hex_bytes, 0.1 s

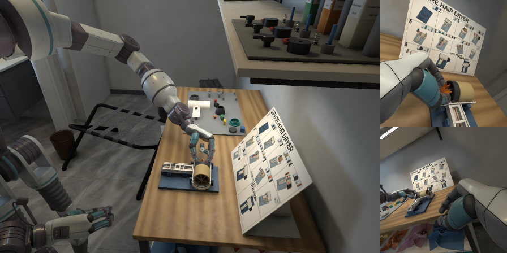R -272 661 482, 40 50 77, 92 -25 -32, 6, tips 22 45 153, 30 71 155, 6 71 154. L 64 662 741, -3 56 -82, -100 0 4, 13, tips 21 -34 153, 23 -79 154, 9 -56 79. Base. Camera 728, 1 56 83, 100 -2 0

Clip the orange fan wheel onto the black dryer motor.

800800800800800800F268008008008008008008008008007F68017F3800800800FFF800800800800800800800800800800800800
